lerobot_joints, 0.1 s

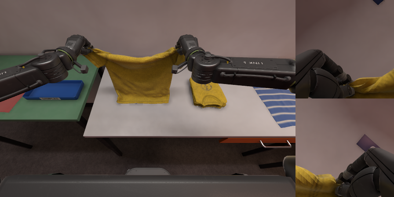R joints 97 52 -104 125 1 -64 98, 589 -130 1172, 72 10 -68, 68 9 73, 0, tips 12 32 104, 19 44 106, 3 44 108, -11 39 103, -23 40 92. L joints 85 73 -90 122 2 -40 88, 593 250 1169, 72 -12 -69, -68 11 -73, 0, tips 13 -33 104, 19 -42 106, 3 -40 105, -10 -39 102, -23 -40 92. Torso joints 791. Base. Head 0 54. Camera 126 1 1451, 58 0 -81, 0 -100 0
{"right_j1.pos": 97.5, "right_j2.pos": 51.8, "right_j3.pos": -104.3, "right_j4.pos": 124.8, "right_j5.pos": 1.1, "right_j6.pos": -64.3, "right_j7.pos": 97.9, "right_grip.pos": 0, "right_thumb_x.pos": 11.7, "right_thumb_y.pos": 32.0, "right_thumb_z.pos": 104.2, "right_index_x.pos": 18.7, "right_index_y.pos": 43.6, "right_index_z.pos": 106.0, "right_middle_x.pos": 3.5, "right_middle_y.pos": 44.4, "right_middle_z.pos": 107.8, "right_ring_x.pos": -11.0, "right_ring_y.pos": 39.2, "right_ring_z.pos": 102.6, "right_little_x.pos": -23.5, "right_little_y.pos": 39.7, "right_little_z.pos": 91.5, "left_j1.pos": 84.5, "left_j2.pos": 72.7, "left_j3.pos": -89.8, "left_j4.pos": 121.7, "left_j5.pos": 1.6, "left_j6.pos": -39.7, "left_j7.pos": 87.9, "left_grip.pos": 0, "left_thumb_x.pos": 12.8, "left_thumb_y.pos": -33.1, "left_thumb_z.pos": 104.1, "left_index_x.pos": 18.9, "left_index_y.pos": -42.2, "left_index_z.pos": 105.6, "left_middle_x.pos": 3.0, "left_middle_y.pos": -40.3, "left_middle_z.pos": 105.1, "left_ring_x.pos": -10.5, "left_ring_y.pos": -38.6, "left_ring_z.pos": 102.5, "left_little_x.pos": -23.3, "left_little_y.pos": -39.6, "left_little_z.pos": 92.0, "t1.pos": 791.5, "forward.pos": 0.0, "left.pos": 0.0, "turn_left.pos": 0.0, "pan.pos": 0.1, "tilt.pos": 54.4}

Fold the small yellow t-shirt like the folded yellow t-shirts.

{"right_j1.pos": 95.6, "right_j2.pos": 50.0, "right_j3.pos": -104.3, "right_j4.pos": 119.8, "right_j5.pos": 0.3, "right_j6.pos": -61.1, "right_j7.pos": 98.4, "right_grip.pos": 0, "right_thumb_x.pos": 20.2, "right_thumb_y.pos": 75.4, "right_thumb_z.pos": 72.9, "right_index_x.pos": 13.7, "right_index_y.pos": 15.1, "right_index_z.pos": 88.8, "right_middle_x.pos": 4.6, "right_middle_y.pos": 25.8, "right_middle_z.pos": 96.5, "right_ring_x.pos": -10.8, "right_ring_y.pos": 38.8, "right_ring_z.pos": 102.4, "right_little_x.pos": -23.4, "right_little_y.pos": 39.7, "right_little_z.pos": 91.5, "left_j1.pos": 82.7, "left_j2.pos": 69.5, "left_j3.pos": -89.6, "left_j4.pos": 116.7, "left_j5.pos": -0.3, "left_j6.pos": -37.9, "left_j7.pos": 89.0, "left_grip.pos": 0, "left_thumb_x.pos": 20.0, "left_thumb_y.pos": -74.8, "left_thumb_z.pos": 73.1, "left_index_x.pos": 13.2, "left_index_y.pos": -14.7, "left_index_z.pos": 88.3, "left_middle_x.pos": 4.9, "left_middle_y.pos": -26.9, "left_middle_z.pos": 96.8, "left_ring_x.pos": -10.5, "left_ring_y.pos": -38.6, "left_ring_z.pos": 102.5, "left_little_x.pos": -23.3, "left_little_y.pos": -39.6, "left_little_z.pos": 92.0, "t1.pos": 791.5, "forward.pos": 0.1, "left.pos": 0.0, "turn_left.pos": 0.0, "pan.pos": 0.1, "tilt.pos": 54.4}
